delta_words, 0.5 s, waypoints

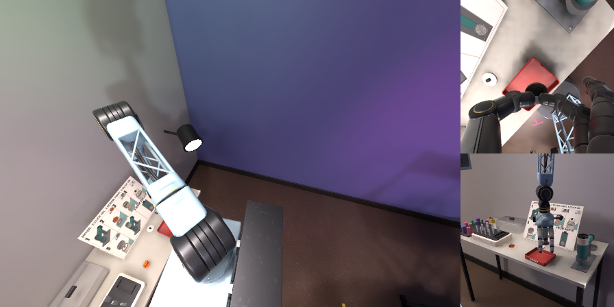R -405 1106 502, 1 100 0, 95 -1 30, 4, tips 0 -16 158, 30 94 176, 0 12 160, -30 95 176. Camera 1234, 0 73 68, 100 0 0

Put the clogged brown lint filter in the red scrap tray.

R down 49 near 5 tipaway 0 close 4t500512493i500500500m500481488r500500500
